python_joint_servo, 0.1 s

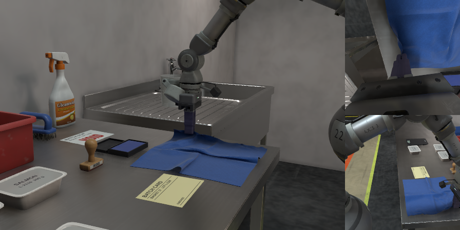R joints 31 60 -7 84 10 37 -4, 489 -327 35, 0 0 -100, 63 78 0, 2. Torso joints 271. Camera 904 722 340, -31 -92 -22, -95 32 1
arm.servo_j([0.543, 1.049, -0.117, 1.461, 0.173, 0.644, -0.065])
arm.gripper.move(0.002)
torso.move(0.271)

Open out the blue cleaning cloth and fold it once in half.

arm.servo_j([0.544, 1.052, -0.120, 1.459, 0.176, 0.638, -0.057])
arm.gripper.move(0.001)
